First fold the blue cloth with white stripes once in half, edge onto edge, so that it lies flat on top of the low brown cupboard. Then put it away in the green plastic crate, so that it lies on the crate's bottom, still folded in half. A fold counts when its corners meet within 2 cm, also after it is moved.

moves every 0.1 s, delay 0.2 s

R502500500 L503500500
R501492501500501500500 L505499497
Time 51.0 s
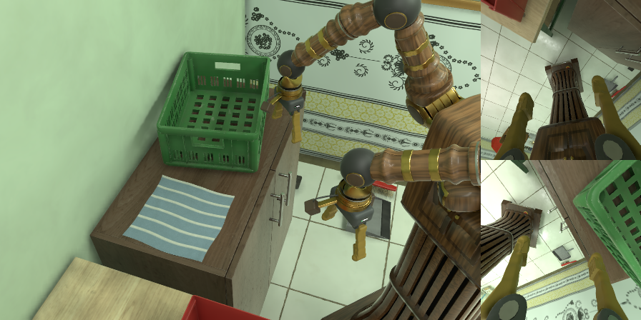C546 R532722491500600499456501590100e586614470 L555708389500600499456501590100e624624365

R501482501500503501500 L509499491
R496470496500505502500 L516499482
R489461489500507502500 L521499475
R477465478500510502500 L523499474
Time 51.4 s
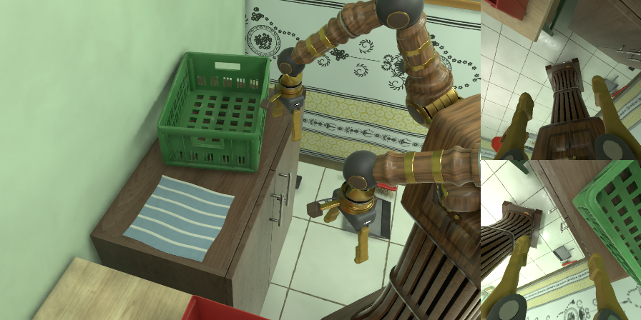C546 R531717491499600499459500591100e589613469 L557708386500600500456500590100e626622363

R465475468500513503500 L520499477
R458488461499514504500 L514499485
R454495458499513504500e465530467 L508499492
R454498458499511504500e462534469
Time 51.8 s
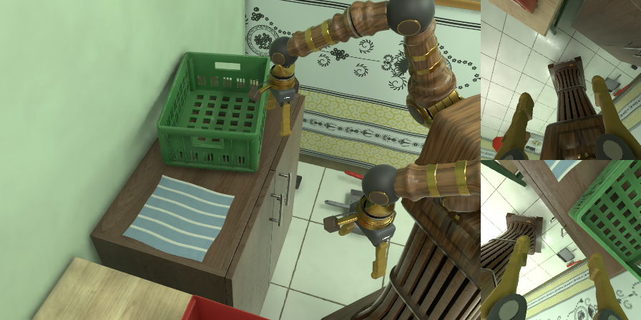C546 R520707481496600500473499596100e589614460 L563708378500600500456500590100e632619357

R453499457499511504500
R453500457499511504500
R454500457499511504500
R454500457499511504500
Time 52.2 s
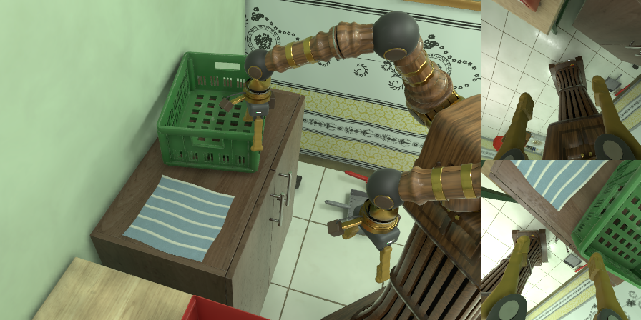C546 R503706466492600500487499599100e580623451 L564708377500600500456500590100e632619356

R455501458499511504500
R456507459499512504500
R458516461499514504500
R465530467499514504500
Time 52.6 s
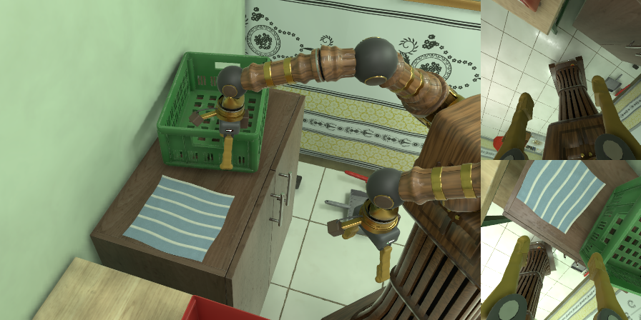C546 R488707452489599501499499600100e573631447 L564708377500600500456500590100e632619356

R473543475499514504500
R484554485499513503500
R493560493499512502500
R499563500500511502500e479557497
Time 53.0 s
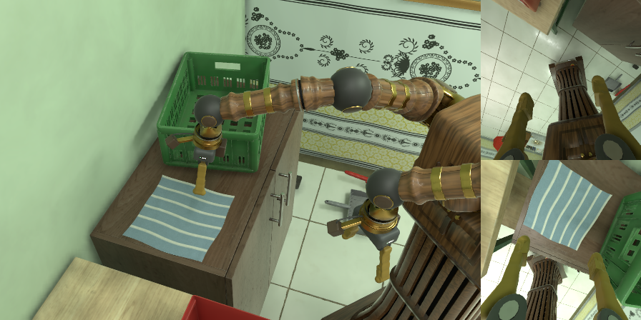C546 R475718441486599503516499599100e562647444 L564708377500600500456500590100e632619356

R502563502500511502500e482556498
R504557502500510502500e484554499
R504546501499508502500
R504531502500505501500
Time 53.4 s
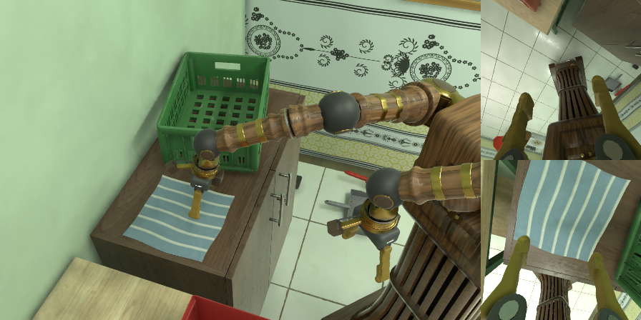C546 R473743440485599506531499595100e557663440 L564708377500600500456500590100e632618356

hold
hold
hold
hold
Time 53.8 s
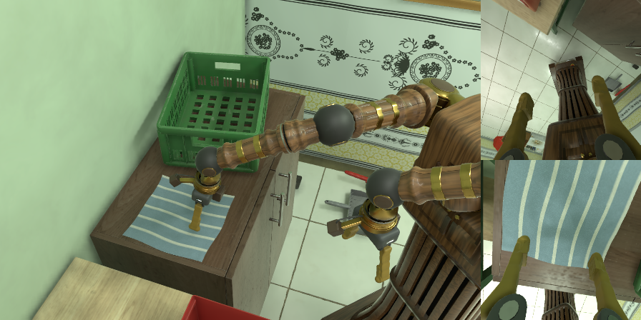C546 R473751440485599507535499594100e556668440 L564708377500600500456501590100e632618356

hold
hold
R505498501 L503499501
R506497501
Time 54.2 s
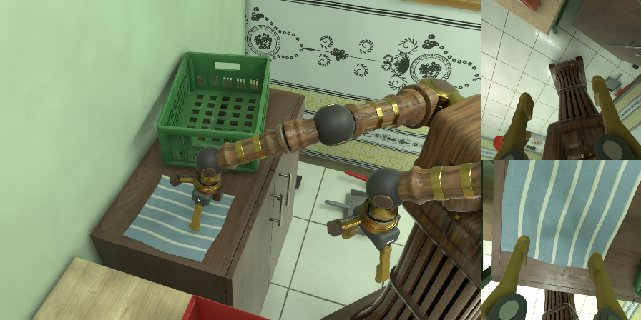C546 R473751440484599507535499594100e556668440 L564708377500600500456501590100e632618356

hold
L502498501
hold
hold
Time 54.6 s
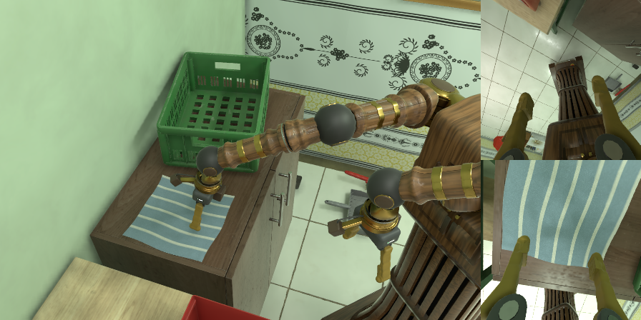C546 R473750440484599507535499594100e556667439 L564708377500600500456500590100e632618356

R503507502
R503515502
R503521502
R503520501
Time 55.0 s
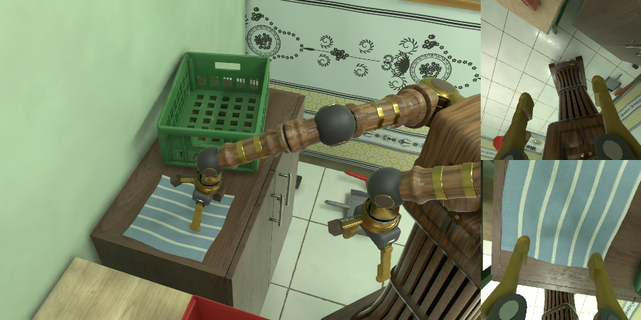C546 R473753440485599507535499594100e556669440 L565708377500600500456500590100e632618356

R504519501
R505515501499500501500
R511510499
R516503496499499501500
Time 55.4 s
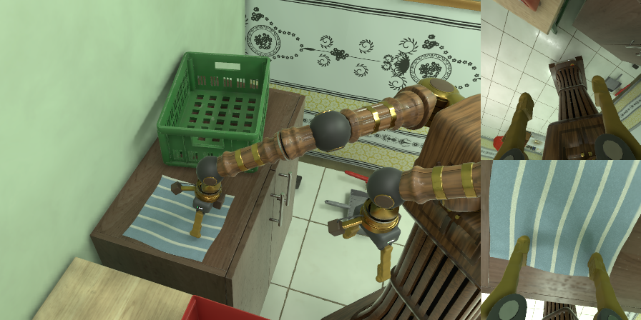C546 R473760440485599507535499594100e554674440 L564708377500600500456500590100e633618356

R520499493
R521498492500498500500
R520499493
R520499493500498500500
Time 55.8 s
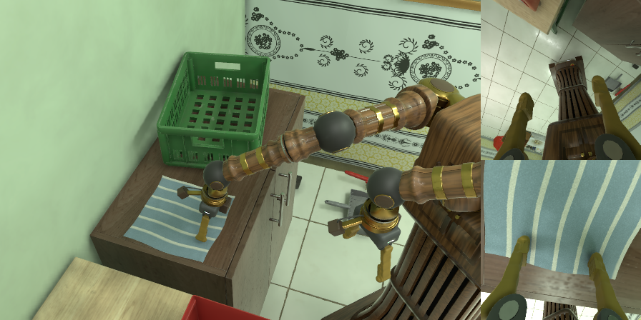C546 R478762437484598506534500594100e557670436 L565708377500600500456500590100e632618356

R521498492
R520498493499498500500
R514498496
R508499499
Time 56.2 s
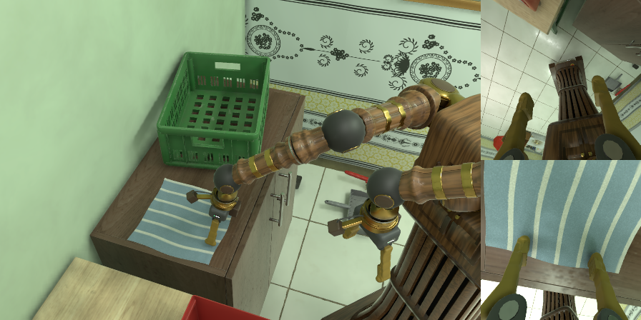C546 R484762435484598506532500595100e560666433 L564708377500600500456501590100e632618356

hold
hold
hold
R502499501
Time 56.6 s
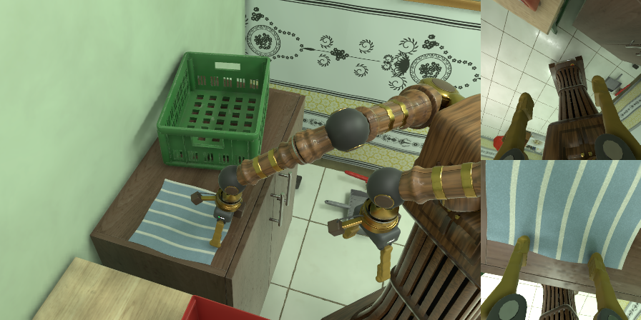C546 R486762434484599505531500595100e562664432 L564708377500600500456501590100e632618356

R502500501
R502501501
R503501501
R507501499
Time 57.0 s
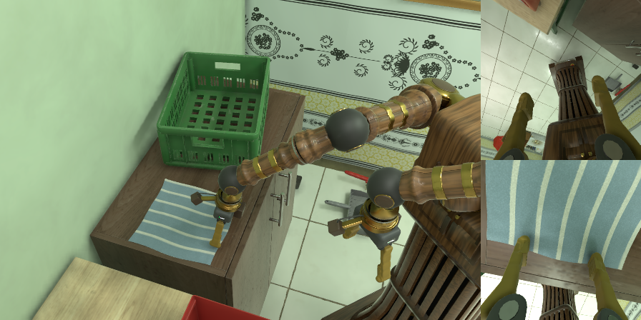C546 R486762434484599505531500595100e562664432 L564708377500600500456500590100e632618356

R512501497
R517501495
R519501494
R519501494
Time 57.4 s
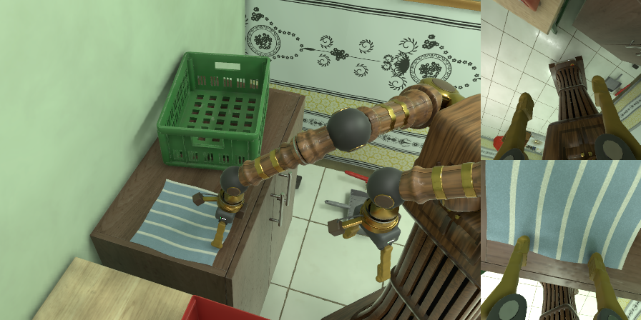C546 R488762433484598505531500595100e563663430 L564708377500600500456500590100e632618356

R517501495500500500500
R512501497
R508501499
hold
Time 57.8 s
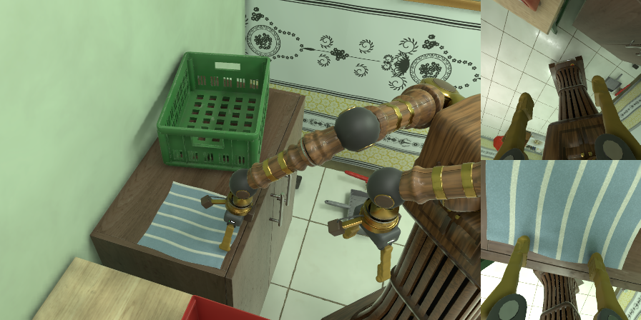C546 R493762431483598506531500595100e566660428 L565708377500600500456500590100e632618356

hold
hold
R503491500e493510504
R501481498500500500490e494503506
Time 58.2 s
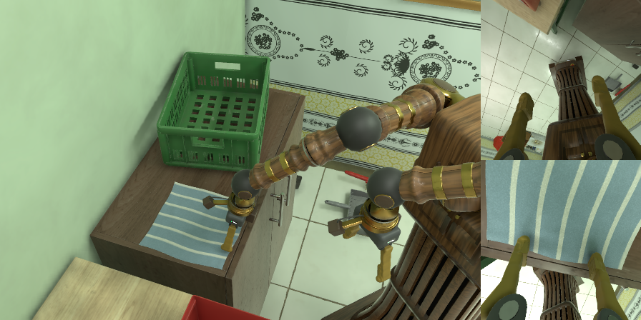C546 R494762430483598505531500595100e566660428 L565708377500600500456500590100e632618356

R495474487500500502490e494506503
R489476473500500503460e494515500
R483481459501500504460e493531494
R479485452502501505460e489544493
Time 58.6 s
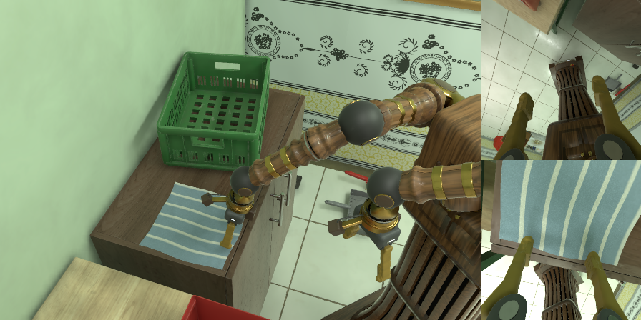C546 R492755426482598506531500595080e567656428 L565708377500600500456501590100e632618356

R481488454502501505461e487549495
R487491463501500504500e485547500
R494494478
hold
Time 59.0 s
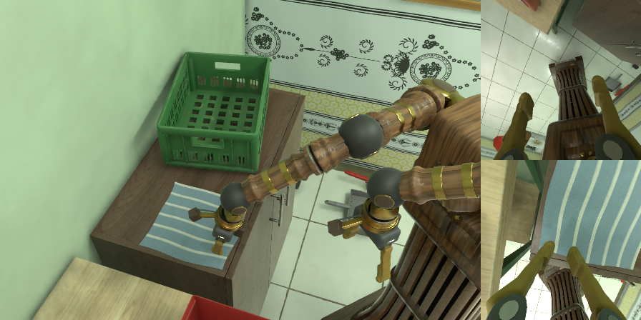C546 R484751410477597509532499595023e567665424 L564708377500600500456500590100e633618356

R502498499499500501500
hold
hold
R504499502
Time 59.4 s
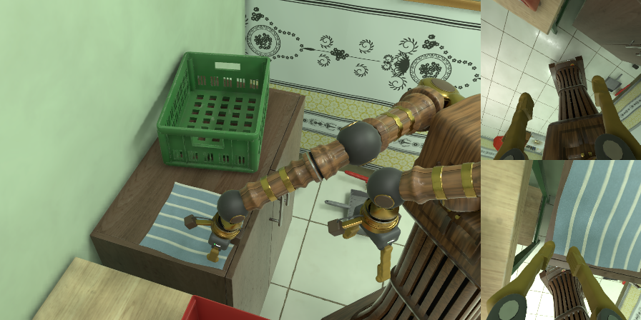C546 R482750407476597509532499595023e567667424 L564708377500600500456500590100e632618356

hold
R504503502
R503510502
R503518502
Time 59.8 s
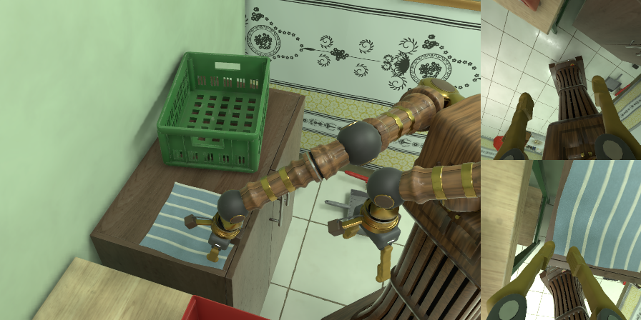C546 R482750407476597508532500595023e567667424 L564708377500600500456501590100e632618356

R503522503499500501500
R504522503
R504519502
R505513502
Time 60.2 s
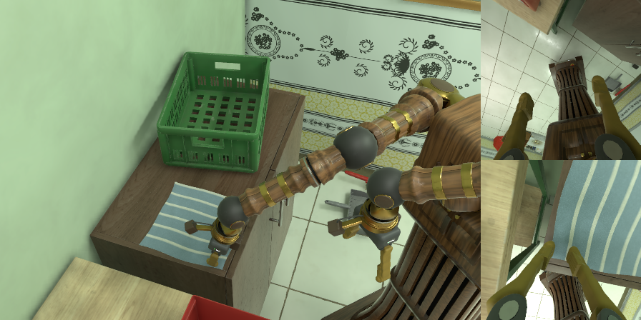C546 R482757408476597508532500595023e566670424 L564708377500600500456501590100e632618356

R504507502
hold
L501500501
hold
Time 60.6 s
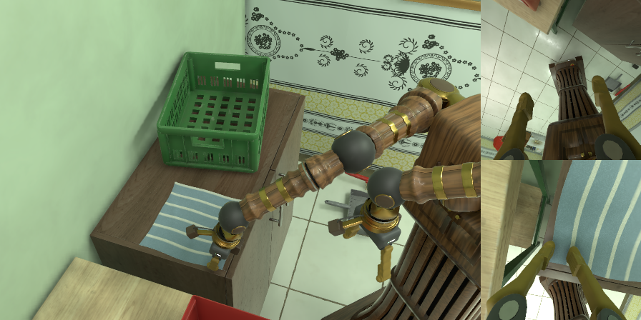C546 R482761408475596508531500595023e565674425 L565708377500600500456500590100e632618356

R505502503499500499490
R505502503499500499490
R505503503499500500490
hold
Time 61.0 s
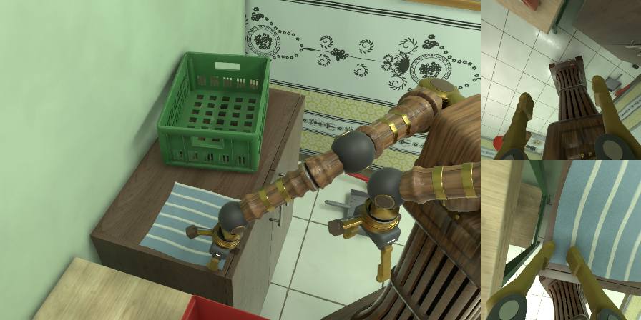C546 R482761408475597508531500595013e565674425 L565708377500600500456500590100e632618356

R505502502500501500500
hold
hold
hold
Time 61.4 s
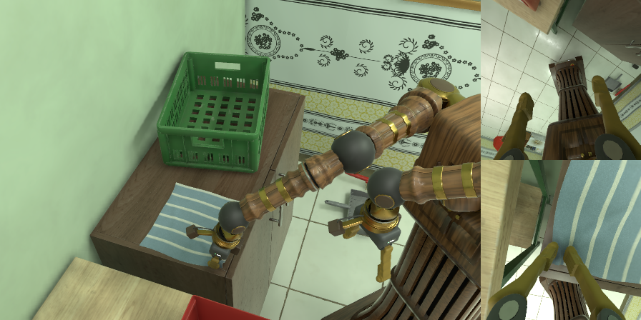C546 R482761408475596508532500595012e565674425 L565708377500600500456500590100e632618356

hold
hold
hold
hold
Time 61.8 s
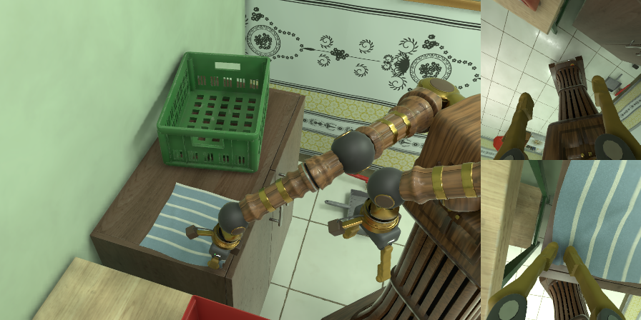C546 R482761407475596508532500595012e565674425 L565708377500600500456500590100e632618356

hold
hold
hold
hold
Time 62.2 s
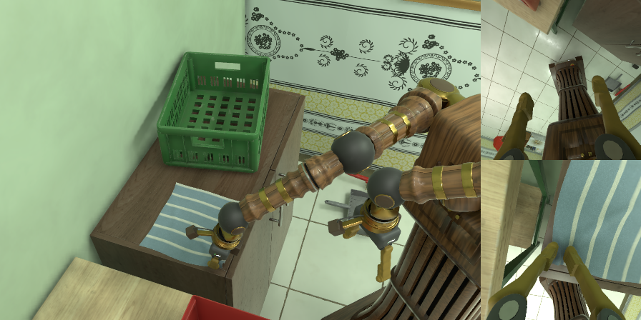C546 R482761407475596508532500595012e565674425 L565708377500600500456500590100e632618356

hold
hold
hold
hold
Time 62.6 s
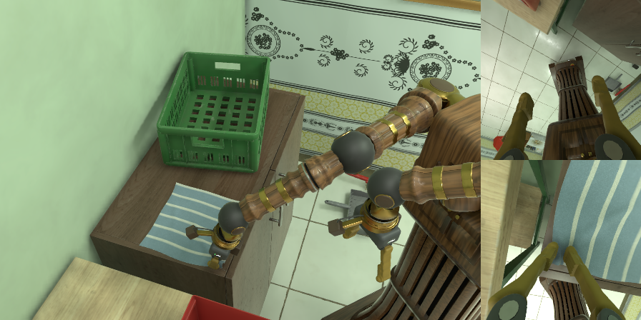C546 R482761407475596508532500595012e565674425 L565708377500600500456500590100e632618356

hold
hold
hold
hold
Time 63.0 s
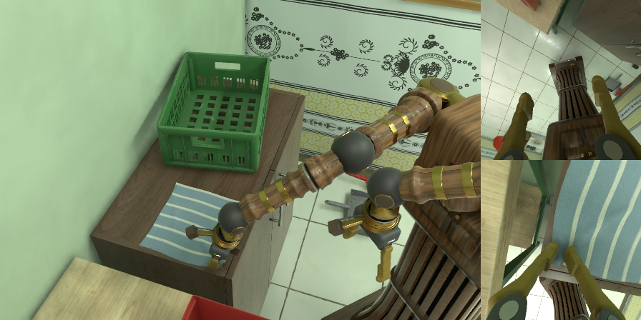C546 R482761407475596508532500595012e565674425 L565708377500600500456500590100e632618356

hold
hold
hold
hold
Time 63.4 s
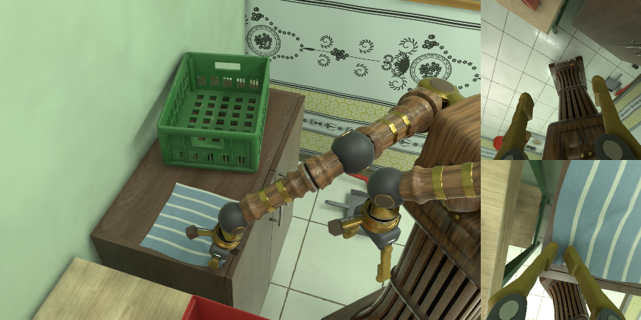C546 R482761407475596508532500595012e565674425 L565708377500600500456500590100e632618356

hold
hold
hold
hold
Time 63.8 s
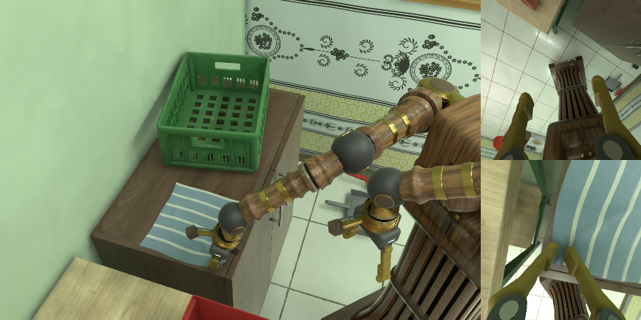C546 R482761407475596508532500595012e565674425 L565708377500600500456500590100e632618356

hold
hold
hold
hold
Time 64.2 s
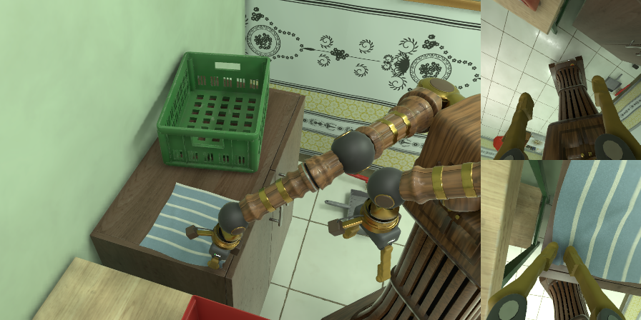C546 R482761407475596508532500595012e565674425 L565708377500600500456500590100e632618356

hold
hold
hold
hold
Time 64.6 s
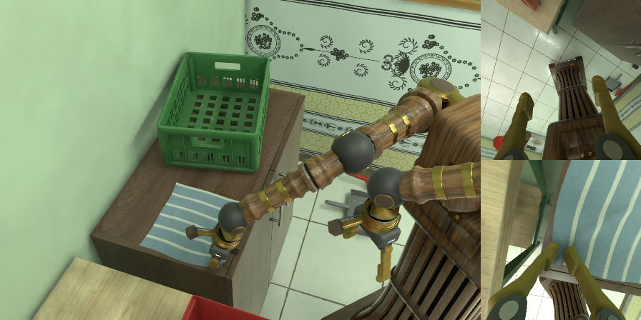C546 R482761407475596508532500595012e565674425 L565708377500600500456500590100e632618356

hold
hold
hold
hold
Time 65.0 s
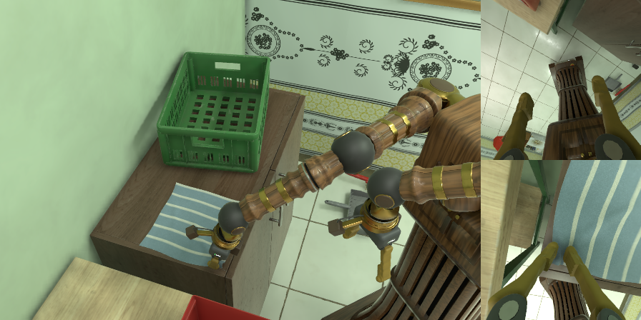C546 R482761407475596508532500595012e565674425 L565708377500600500456500590100e632618356

hold
hold
hold
hold
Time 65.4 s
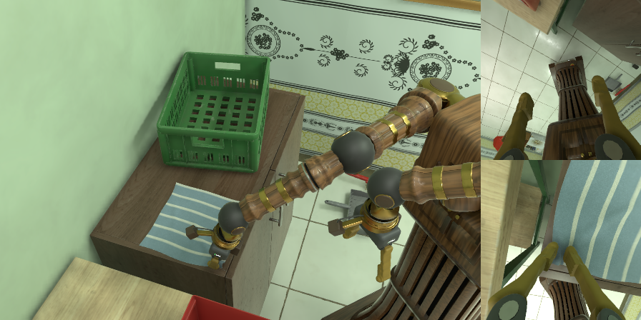C546 R482761407475596508532500595012e565674425 L565708377500600500456500590100e632618356

hold
hold
R505502503499500500496
hold
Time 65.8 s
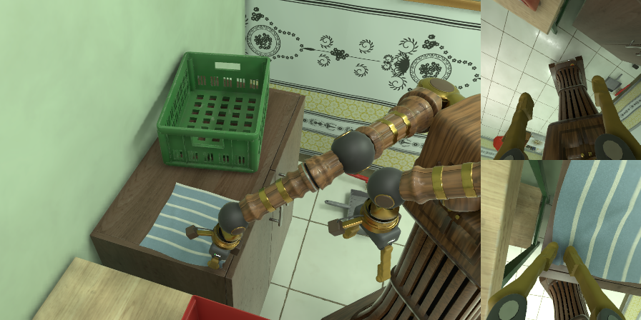C546 R482761407475596508532500595012e565674425 L565708377500600500456500590100e632618356

R505503503499500499495
hold
R505503503
hold
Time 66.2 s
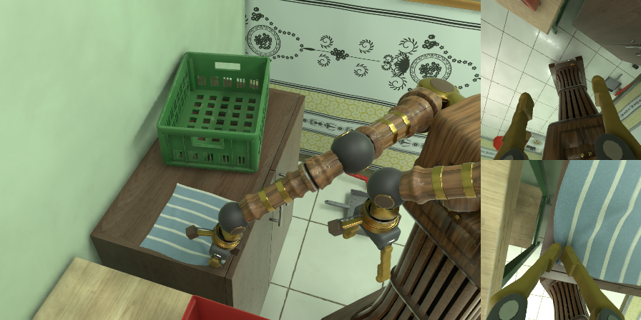C546 R482762407475597508531500595002e565674425 L565708377500600500456500590100e632618356

hold
hold
R506495507498500500500
R507487511497500499500
R509480517495500499500
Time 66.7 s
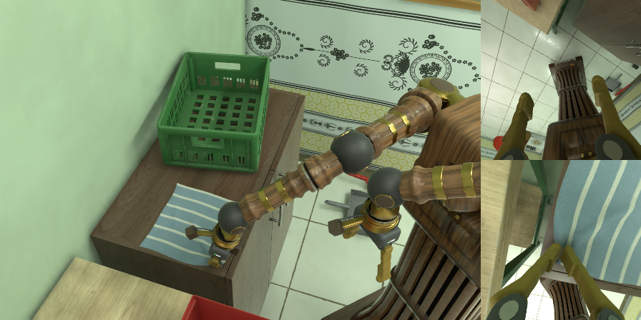C546 R482761408475597507531501595002e565674425 L565708377500600500456500590100e632618356

R510478522494499499500
R512482530490499498500
R513486536487498497500
R514490541485498497500
